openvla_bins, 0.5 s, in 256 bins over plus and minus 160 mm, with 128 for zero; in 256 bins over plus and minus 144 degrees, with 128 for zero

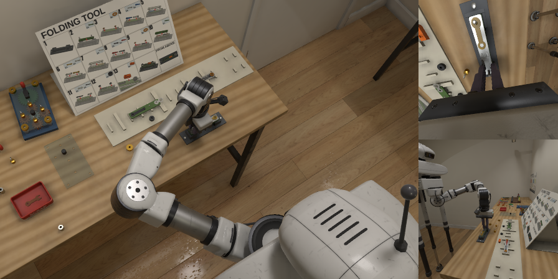R -49 -38 1402, -10 43 90, 56 77 -31, 13. Base. Camera 2143, 10 -43 -90

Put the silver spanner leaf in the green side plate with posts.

127 128 129 128 128 128 66 128 128 128
